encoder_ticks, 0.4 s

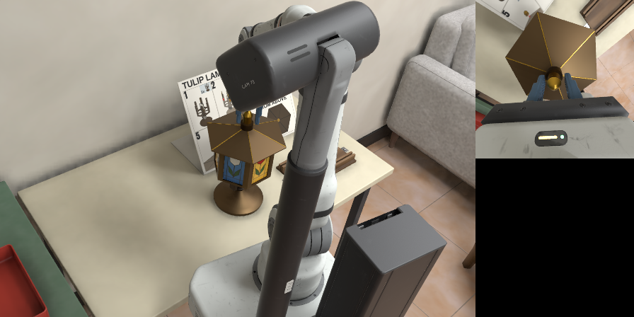R joints 12 2 122 0 56 -163, 431 -82 1047, 0 -1 -100, -49 -87 1, 38. Torso joints 479. Base. Camera -428 477 1826, 63 -40 -67, -47 -88 8
2188,2072,3437,2043,2683,199,38,479,0,0,2048

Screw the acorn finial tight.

2188,2072,3436,2043,2685,199,32,479,0,0,2048
